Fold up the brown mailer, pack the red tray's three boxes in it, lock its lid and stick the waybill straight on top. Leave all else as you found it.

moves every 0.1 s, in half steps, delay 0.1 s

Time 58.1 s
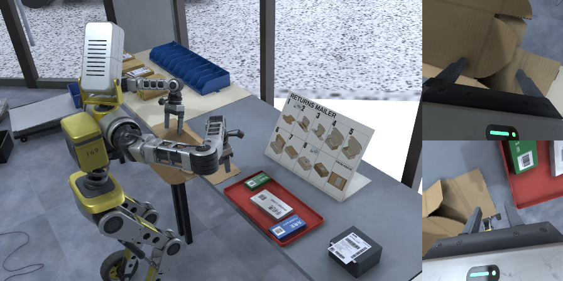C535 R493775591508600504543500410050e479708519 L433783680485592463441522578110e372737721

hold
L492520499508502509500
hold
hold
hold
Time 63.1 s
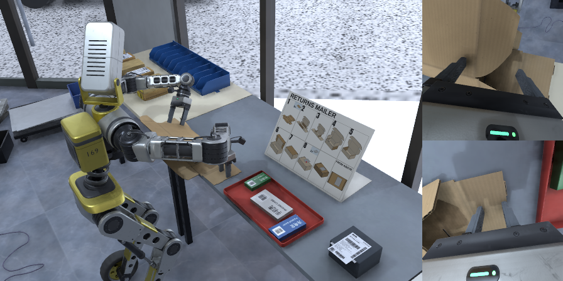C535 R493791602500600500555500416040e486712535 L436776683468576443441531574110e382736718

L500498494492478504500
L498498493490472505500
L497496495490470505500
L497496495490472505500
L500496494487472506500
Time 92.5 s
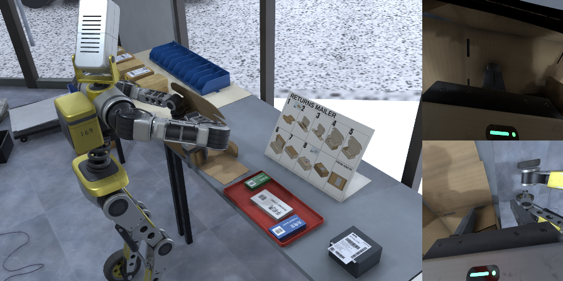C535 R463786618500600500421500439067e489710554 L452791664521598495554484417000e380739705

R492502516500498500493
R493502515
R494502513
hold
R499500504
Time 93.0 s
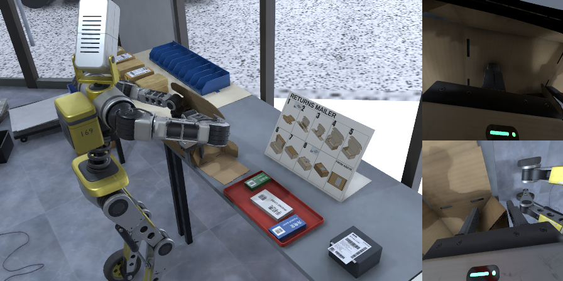C535 R461787621500600500422500438060e489710558 L452791664521598495554484417000e380739705

hold
hold
R509500510499500502497
R517500518
R507502517500502500497
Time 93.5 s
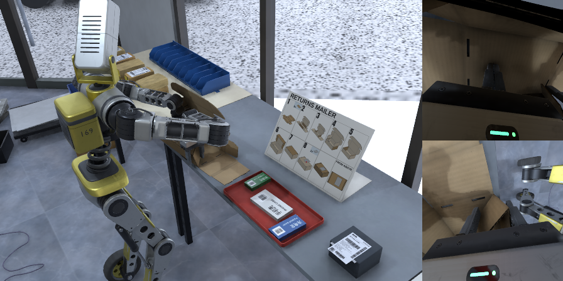C535 R462786623500600500421500438057e489710559 L452791664521598495554484417000e380739705

R492502510
R484502505500500500497
R484500503
R487500502500500500497
R489502501
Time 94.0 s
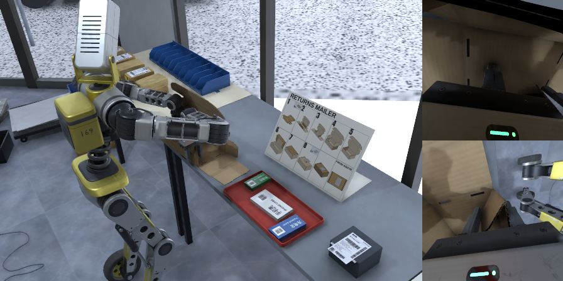C535 R460786625500600500421500439048e488711562 L452791664521598495554484417000e380739705

R494502500500500500497
hold
R502500501500500500497
hold
R502500501499500502497
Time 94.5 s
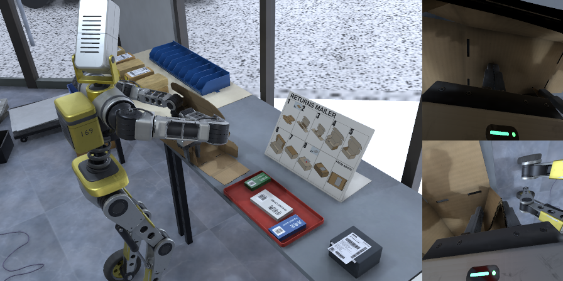C535 R459787625500600500421501439043e488711562 L452791664521598495554484417000e380739705

hold
R502500501500500500497
hold
R500502500500500500497
hold
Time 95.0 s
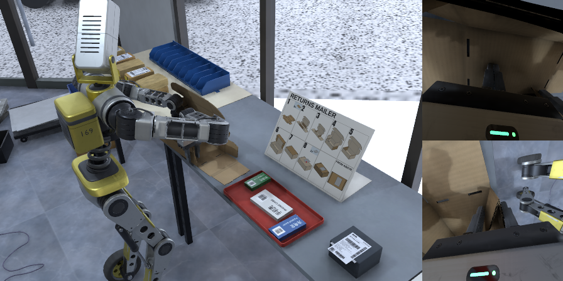C535 R459786625500600500421500439034e488711562 L452791664521598495554484417000e380739705

R500502500499500502497
hold
R502500501500500500497
hold
R502500501500500500497
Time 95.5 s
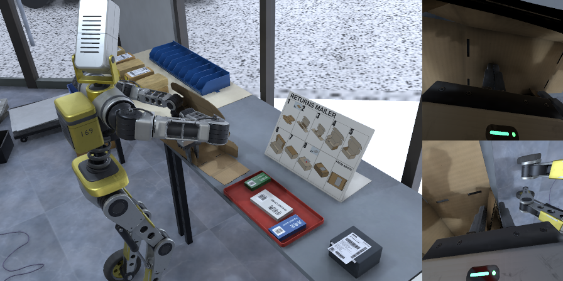C535 R459786625500600500421500439029e488711562 L452791664521598495554484417000e380739705

hold
R500502500500500500497
hold
hold
R506496487499500502528
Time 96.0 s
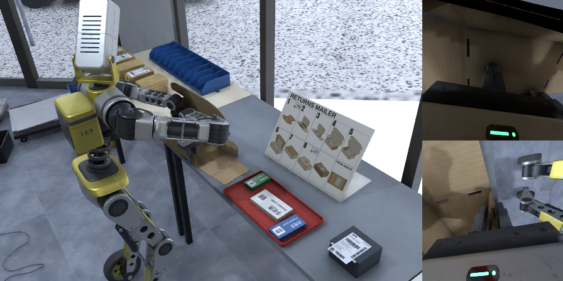C535 R459786625500600501421501439023e488711562 L452791664521598495554484417000e380739705

R513490475497498501540
R517486470500498500540
R516486472500500500521
R516476478
R518464485
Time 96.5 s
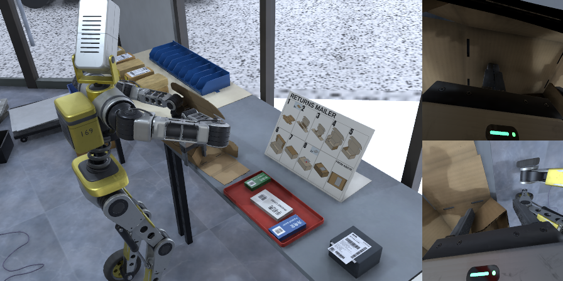C535 R462783618500600500421500438085e489709555 L452791664521598495554484417000e380739705

R519454487
R519450487
R515450486
R515452486500500500496
R521460482502496501500
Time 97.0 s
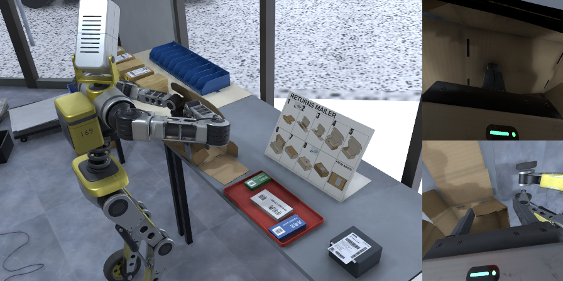C535 R466770614500600500421500438085e489702548 L452791664521598495554484417000e380739705

R526472479505490504493
R536486476509484505500
R541496472512482508492
R544500470514480509500
R543500472515480507492e477492442
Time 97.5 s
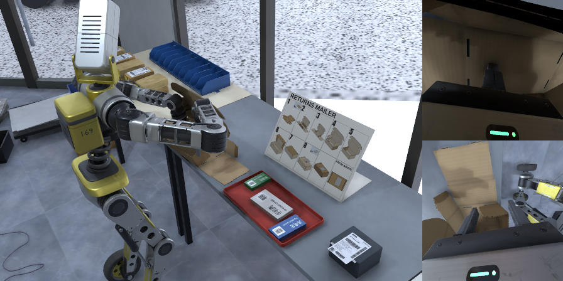C535 R475765608495600508429502429065e486699534 L452791664521598495554484417000e380739705

R543500472513480506500
R545500473513480506493
R543500472515480507500
R541500472513480506500
R525500483507488504500
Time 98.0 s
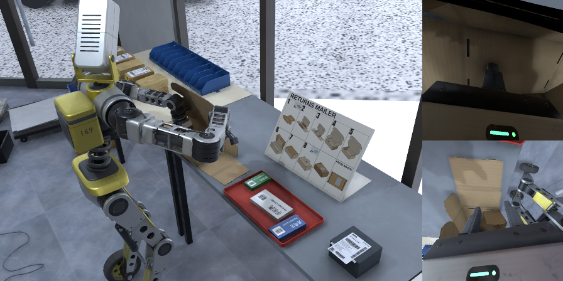C535 R486765600486597519443508418050e480698521 L452791664521598495554484417000e380739705

R510500495
hold
R500502500500500500500
hold
R503502503499500502489
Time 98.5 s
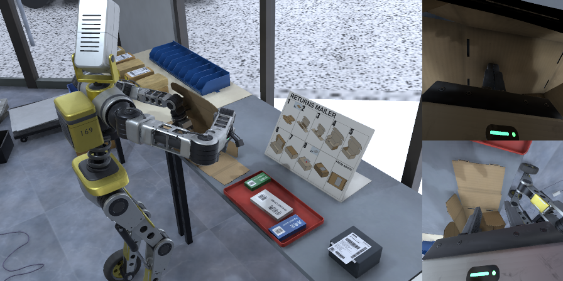C535 R488765598484597521446509416050e479698519 L452791664521598495554484417000e380739705

R516508516502506511500
R528514530505512523490 L494516498
R535518535507516528500 L494504498
R534520537509516528492 L494492498500498500500
R539522541513516525500 L487486494504492489500
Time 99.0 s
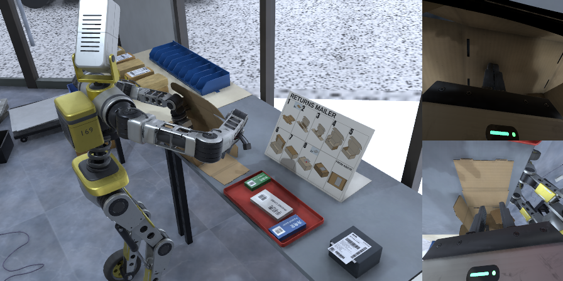C535 R494768604470592527438503422021e482701524 L452791664520598495554484417000e380739705

R547524548518514523493 L482484490510486478500
R550528551523514520500 L479488489511484474500
R550528551523514520494 L480486491507484473506
R551528549523514520500 L474482502496490475500
R550526551521514520492 L468480514484496478507
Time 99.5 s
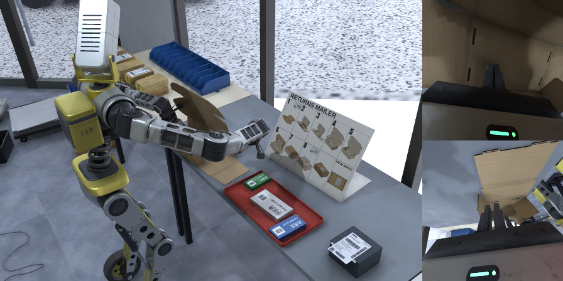C535 R507774617456577546428501431008e486710538 L447786661540591504560477423003e372741706

R548524546520512517500 L468482521479498480500
R543520540518510517500 L468484519478500484500
R534516530513510513500 L468482519477500486504
R518510517506506506500 L467480523476500483500
L467480523472500484507
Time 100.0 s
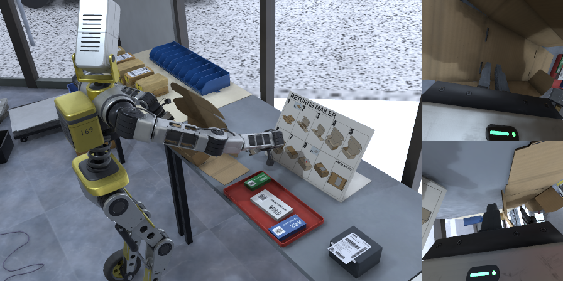C535 R518779628451561562422499438000e485720560 L438781667555583488555453431011e351735713

L473482523468498489500
L481484525467496493506
L483486526468496495500
R500500500 L481484525468496495506
L483482526465496497500
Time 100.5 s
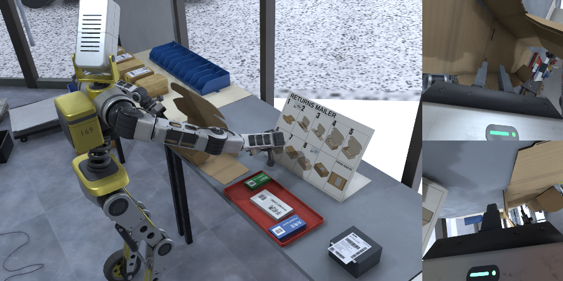C535 R518780628451561562421500438000e485721562 L432776673562571467552431449030e334721717

L483484526465494497506
L485484527468494495500
L485484527468494495507
L488486523467496497500
L493488521466496501506
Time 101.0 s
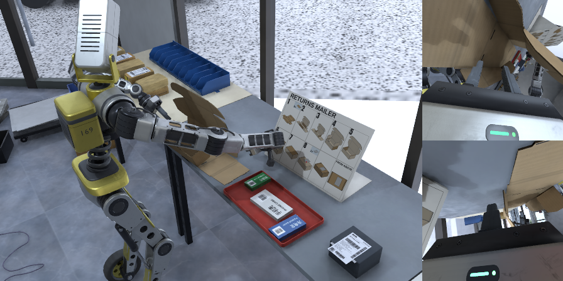C535 R518779628451561562421500438000e485721562 L427772681566556451551418476043e326712717

L503488516467496504500
L510490514466498506506
L512494515466498507500
L512494515467498510506
L511494516467498510500
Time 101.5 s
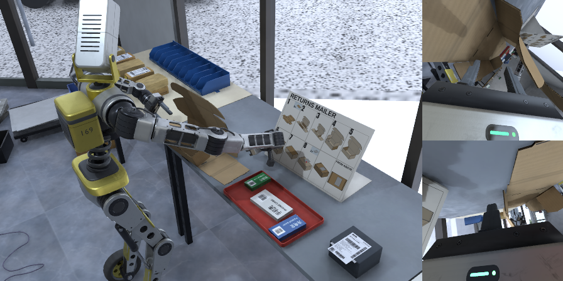C535 R518780628451561562421500438000e485721562 L429770685566542437556417503061e327716716

L513494517468496508507
L511494516468496508500
L511494516468498508506e517534493
L511494516468498508500e516540491
L511494516467498510506e516540489
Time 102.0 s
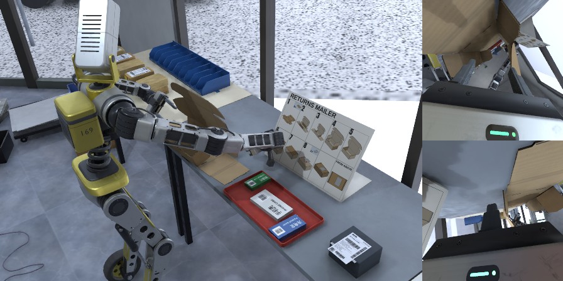C535 R518780628451561562421500438000e485721562 L432768690564526428562427529074e332723715

L513492517467496510500e517538487
L513494517468496508506
L513494517468498508500e525538483
L520490515469502504500e534546480
L535482510474510495500e559556476
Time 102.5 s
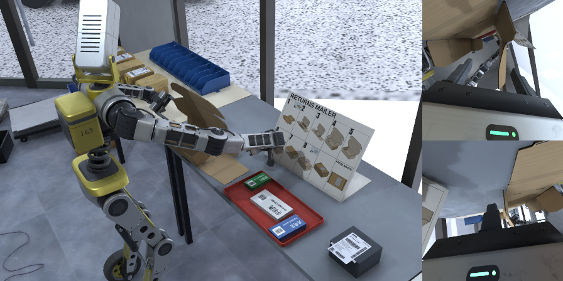C535 R518779628451561562421500438000e485721561 L435766695565509424566445550086e337733712

L543478504480512489500
L530486499488508492500
hold
hold
hold
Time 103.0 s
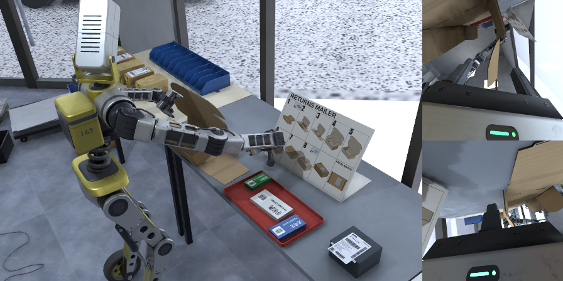C535 R518780628451561562421500438000e485721561 L442763696559495420567448552086e349742708

L514498490493500508500e508514488
L529498478483500518500
L537498472480502521500e523524480
L537496472483502520493e525524481
L539496465489500515500
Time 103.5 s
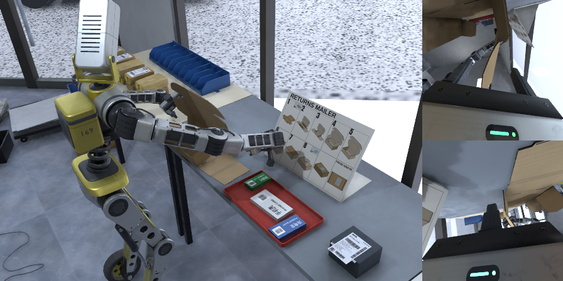C535 R518780628451561562421500438000e485721561 L448762691559494420573462557086e352745705

L542496457493498508486
L544498451
L543498455500500500460
L528500474
L511500491
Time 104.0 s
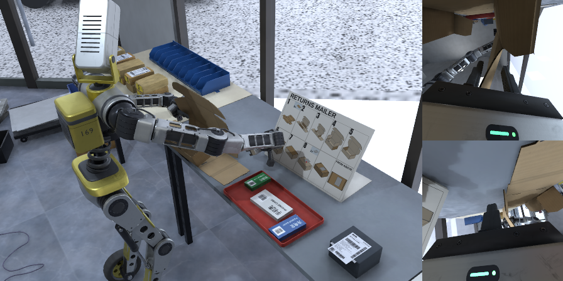C535 R518780628451561562421500438000e485721561 L459761680560493420575468558030e359750701

L502500501
hold
L499500502500500500470
hold
hold
hold
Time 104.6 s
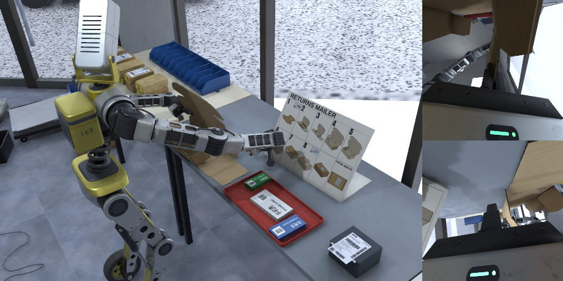C535 R518780628451561562421500438000e485721561 L460761680560493420574468559003e360750701

hold
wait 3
R494502504 L505504504492500512500
R489504507501502503500 L512502508483500524500
R489506509 L514502509479500531500
R489506509501502504500 L514502509479500531500
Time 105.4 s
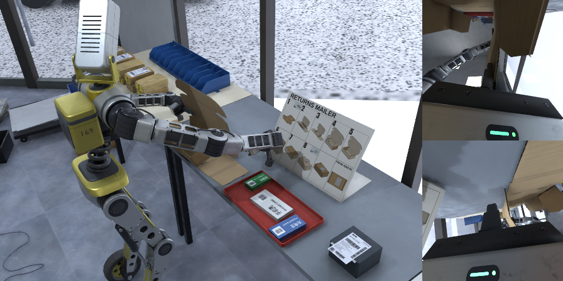C535 R516780629451561563421499439000e485721560 L461760681561493421577480560003e361749702

R487506508 L512502508479500531500
R487506508 L512504508479500531500
R489504509501502503500 L512502508480500529500
R489504509501502504500 L512500508480502529500
R489506509501502504500 L512500508480500529500e513498500
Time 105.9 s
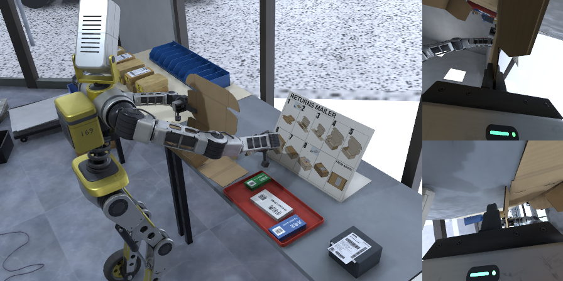C535 R513782631450559564420497440000e485723559 L465761683562495422578514561003e364748703

R487506508 L510500508480500527500
R487504508501500504500 L510502508480500527500
R487504506501502504500e500498500 L510504508480500527500
R487506508 L510504508478500526500
R489504509499502502500 L510502508481498525500
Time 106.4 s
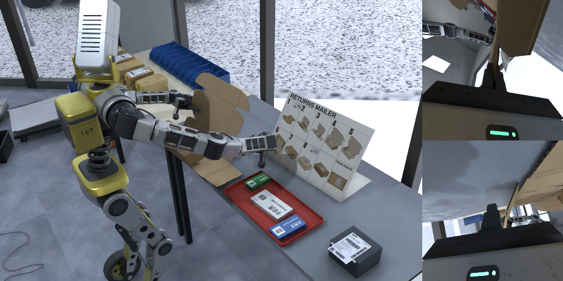C535 R510783634449557564419495441000e484724559 L468762686563497422570544555003e367746704

R487506508501500504500 L507506504490498518500
R487504506 L503506503
R486502497499502502500
R484498486500502500500
R484498480
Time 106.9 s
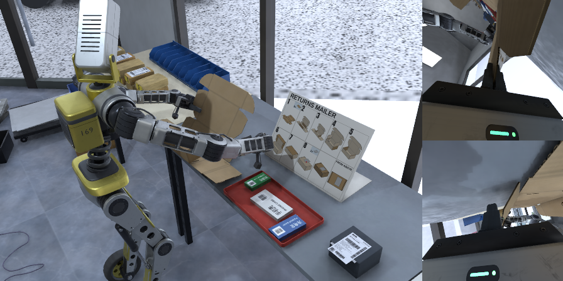C535 R506784634448556565419493442000e484724557 L469763687564499423565555553003e369745704

R486498480502500501514
R489500484501500503511 L500500500
R489500488501500503507
R490498492
R489500494502500501510
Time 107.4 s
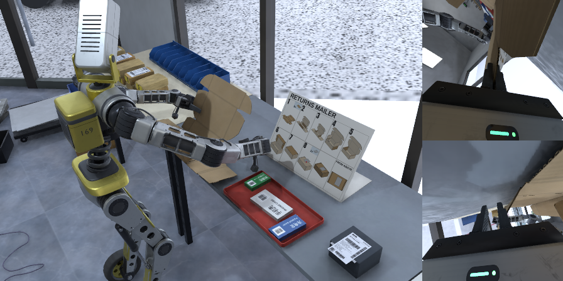C535 R503783630448555566419493442020e484724549 L469763686563500422565555553003e369745704

R489502496
R485502499502498501509
R485500501
R484500505502500501509
R480500508
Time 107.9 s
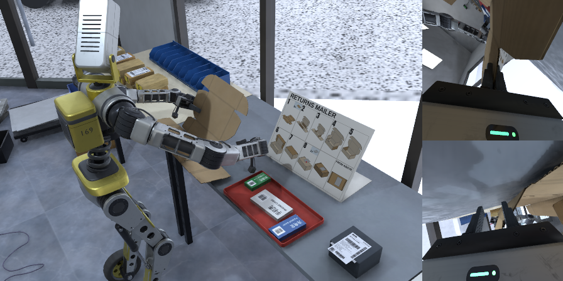C535 R500783629447554566419493441048e483724546 L468763687562501422565554553003e369744704

R479498512503500503506
R477498518505500504500
R476498521507502504504
R477498524507502504500
R480498521507502504500
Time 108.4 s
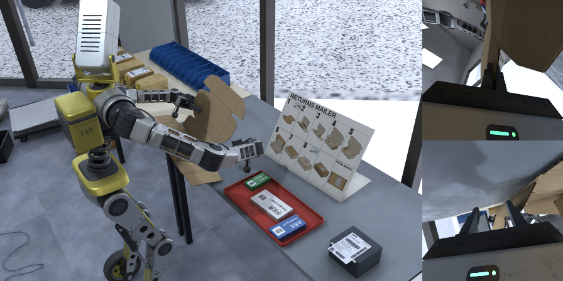C535 R494783632446550568419493441058e482725544 L468763687563500422565554553004e369744704

R480500523508502507500
R482502521506502506500
R490500516
R496500507502500501500
hold
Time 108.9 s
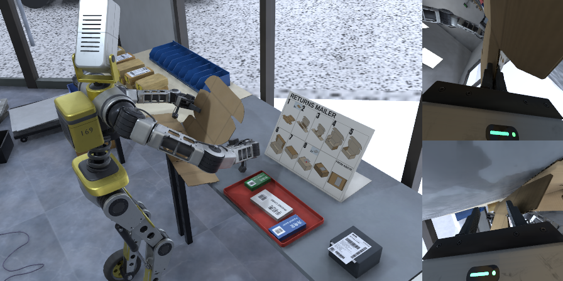C535 R491783637445544571419492442058e481728546 L469763687563499422566554552004e369744704

hold
R520488479
R540474457
R552466446
R550464447
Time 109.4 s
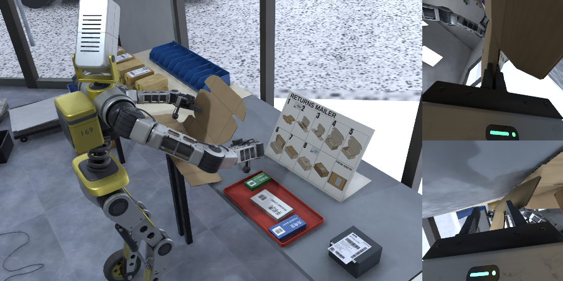C535 R496780631445544571419493442058e482727544 L469762686564497423565555552003e369745704

R549464449
R544466451501498498503 L500500500504500499500
R521474463498494487500e506470475 L498496499510500491500
R494484475496488473506 L498494499515500482500
R482488479496484469500 L496492499516500478500
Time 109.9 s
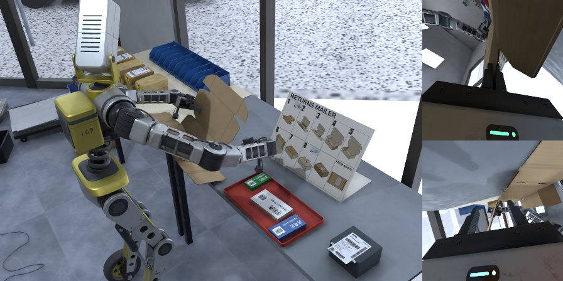C535 R505771619446548569421498439064e483720539 L469762686564497423568549554003e368745704

R482488479494484466504 L496492499518500477500
R482488479494484466500 L496496499519500475500
R482486479494484468503 L497498497518500477500
R484486480494484468500 L495502496520500477500
R484486480496484467503 L495502496520498477500
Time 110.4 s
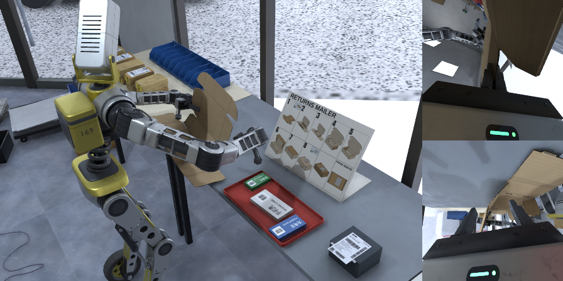C535 R500768613454567558433517428071e482712528 L468760686562494422577525559003e368747702

R484486480496484467500 L493504496520498477500
R484486480494484468503 L493504496522500478500
R484486480494484468500 L493506496522500478500
R484486480494484468504 L495506496522498480500
R482486485496482469500 L497504495515498488500
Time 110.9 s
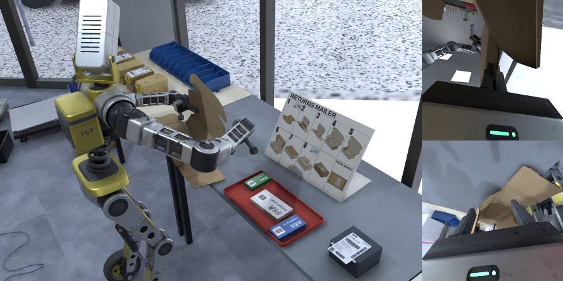C535 R496764608469581549452532418081e479706519 L465760685561492421579497561004e367749701

R478488497495480471503
R470494515492478474500 L502504501
R462498531491474478503
R459500539491472478500
R461498540491472478504e524496542
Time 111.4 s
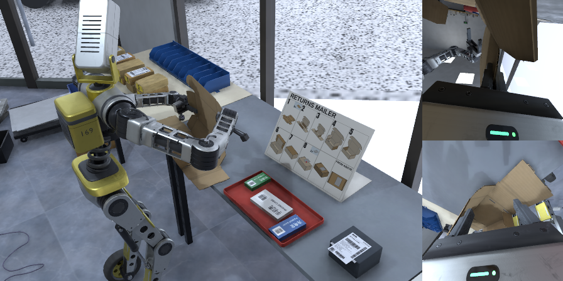C535 R488762611482590539480535409087e479704519 L465761684561493421579493561004e367749700

R461496540492472478500
R461496540492474478503
R459500539491474478500
R459498539491472476503
R461498540493472477500
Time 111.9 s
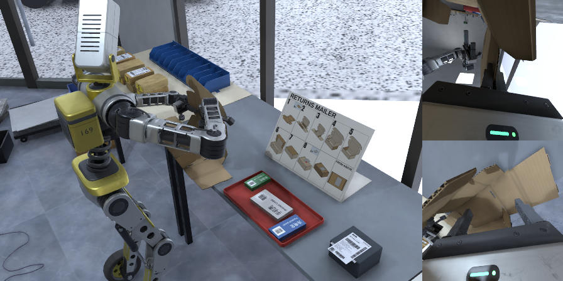C535 R477762621493596528510528405097e485703533 L465760684561493421579493561003e367749700

R461498542492472478503e519492570
R461500542491472478500
R464504543491472478500
R468514544489472482500
R469522547487472483505
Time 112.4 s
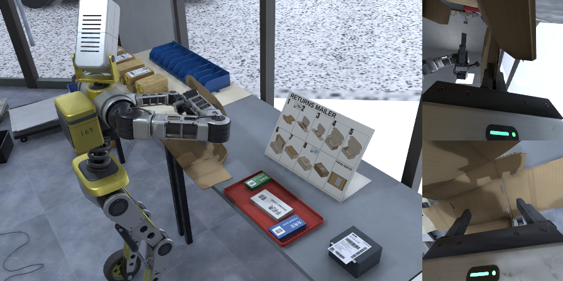C535 R467762633507598520540516410100e490702553 L465760684561493421579493561003e367749700

R469526549485472482500
R472524545487474483500
R484514528493484489500
hold
R500500500
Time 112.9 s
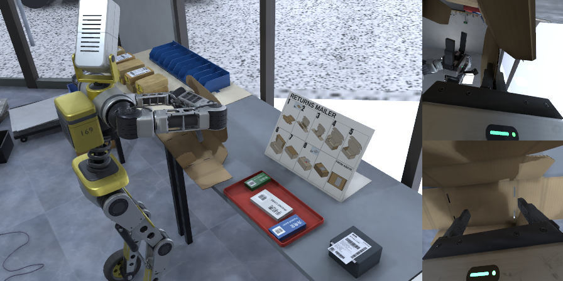C535 R461767643517598512558500419105e488703574 L465761684561493421579493561003e367749700

R500500500500500500500
hold
R500504500
R491520503499506502500 L499504502503498499500
R483540507499510504500 L497506501
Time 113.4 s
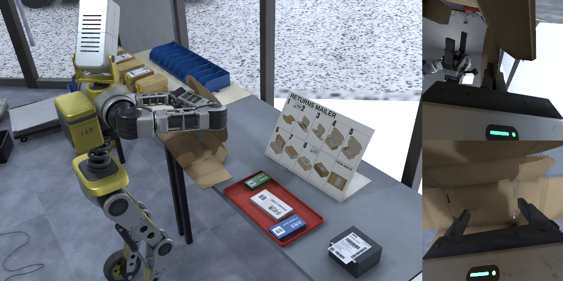C535 R461768643517598512558500419105e488703575 L465761684561493421579492561003e367749700

R478548508499512504500 L497508503500498500500
R479550506499514502500 L497508503500500500500
R482550504499512502500 L497508501500500500500
R484550505499510502500 L499508502500498500500
R491552503499506502500
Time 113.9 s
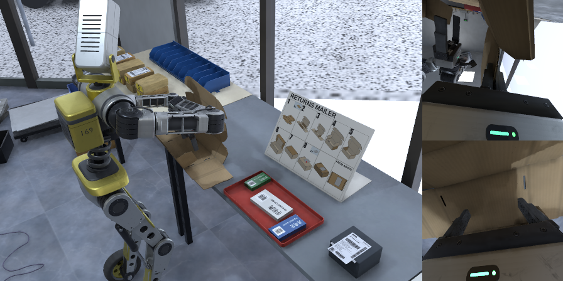C535 R455781645516598509549500413105e485711580 L464762685560490421579493561003e367750699

R497550501
R500540500
R500528500500500500500
R500518500
R500514500 L500502500501500503500
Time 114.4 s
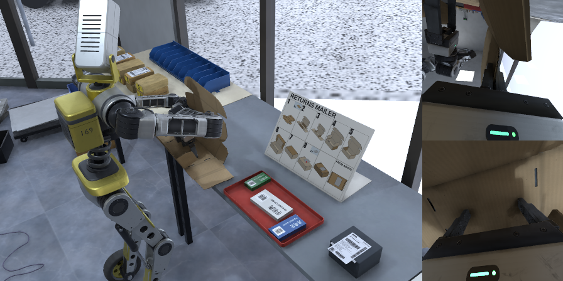C535 R454791645515598508547500412105e483717581 L464762685561489421579493561003e367750699

L500498500499504510500
L501496498494508519500
L499496497490510524500
L497496497490510524500
R500514500 L496496494490512524500
